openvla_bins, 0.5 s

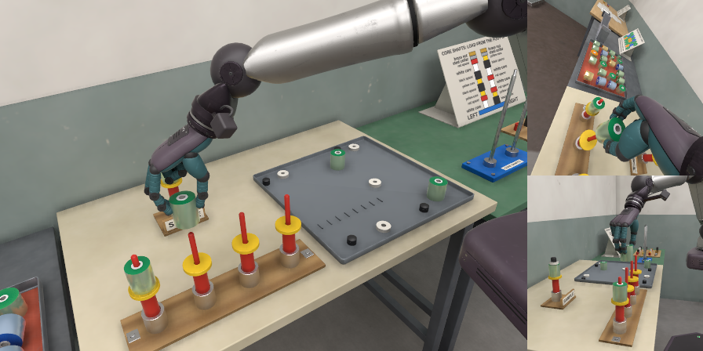R -134 46 645, 7 85 53, -99 13 -7, 36, tips 15 21 124, 24 71 125, 6 72 125, -10 43 56, -22 42 51. Base. Camera 628, -7 -84 -53

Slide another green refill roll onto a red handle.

129 131 130 128 128 128 55 128 128 128 128 128 128 128 128 128 128 128 128 128 128 128 128 128 128
